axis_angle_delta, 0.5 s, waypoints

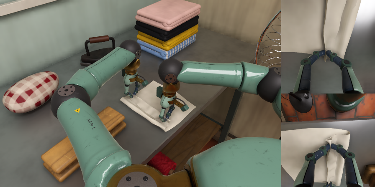R 407 78 16, 0 0 -100, -71 70 0, 0, tips 0 0 95, 0 8 96. L 516 186 16, 0 0 -100, -71 70 0, 0, tips 0 1 96, 0 -9 96. Camera -78 164 531, 76 -1 -65, -2 -100 -1

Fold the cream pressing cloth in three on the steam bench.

right position: 0.2 0.0 -0.4; rotation: 0.35 -0.66 0.67 0.8; gripper: 0.0; thumb: 0.0 0.5 -0.3; index: 0.0 -1.2 -0.5
left position: 0.0 0.0 -0.2; rotation: 0.96 0.00 0.27 0.6; thumb: 0.0 -0.6 -0.4; index: 0.0 1.4 -0.6
